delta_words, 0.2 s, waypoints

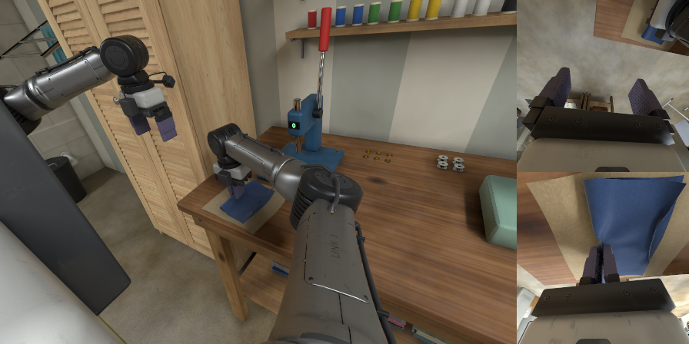R -115 443 562, 1 100 0, 87 -1 -49, 7. L -285 220 551, 0 100 0, 85 0 -53, 94. Camera 1272, -6 56 83, 99 11 0

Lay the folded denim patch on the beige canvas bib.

R left 2 down 5 away 2 tipaway 0 close 7 L right 0
